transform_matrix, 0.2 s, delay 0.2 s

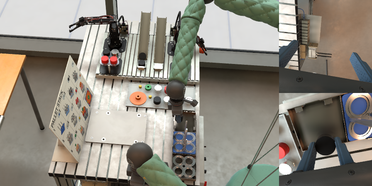R 606 -17 43, -14 -2 -99, -10 99 0, 39. L 698 483 277, 0 0 -100, 0 100 0, 110. Base. Camera 566 1105 1601, 13 -61 -78, -98 -20 0
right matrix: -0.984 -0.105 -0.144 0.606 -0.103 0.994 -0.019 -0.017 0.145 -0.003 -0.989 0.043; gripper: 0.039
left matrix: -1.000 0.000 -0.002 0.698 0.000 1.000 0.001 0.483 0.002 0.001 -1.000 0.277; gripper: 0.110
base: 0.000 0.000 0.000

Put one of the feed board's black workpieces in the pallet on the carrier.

right matrix: -0.984 -0.105 -0.142 0.605 -0.104 0.994 -0.016 0.080 0.143 -0.001 -0.990 0.042; gripper: 0.029
left matrix: -1.000 0.000 -0.002 0.698 0.000 1.000 0.000 0.483 0.002 0.000 -1.000 0.276
